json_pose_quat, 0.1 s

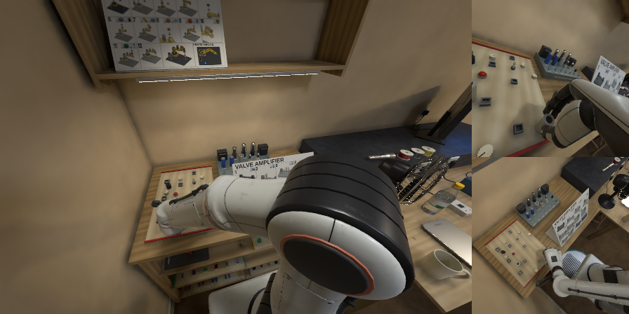R 459 157 899, 12 -1 -99, 72 -68 9, 24, tips 21 43 176, 34 88 179, 9 89 177, -14 58 85, -31 57 77. Base. Camera 24 134 1545, 77 -21 -61, -27 -96 0
{"arm": {"position": [0.459, 0.157, 0.899], "rotation": [0.025, 0.916, 0.397, 0.052], "gripper": 0.024, "thumb": [0.021, 0.043, 0.176], "index": [0.034, 0.088, 0.179], "middle": [0.009, 0.089, 0.177], "ring": [-0.014, 0.058, 0.085], "little": [-0.031, 0.057, 0.077]}, "base": [0.000, 0.000, 0.000]}

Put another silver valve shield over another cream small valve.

{"arm": {"position": [0.459, 0.157, 0.905], "gripper": 0.009, "thumb": [0.024, 0.071, 0.168], "index": [0.031, 0.072, 0.174], "middle": [0.009, 0.076, 0.172], "ring": [-0.014, 0.059, 0.082], "little": [-0.030, 0.058, 0.074]}}
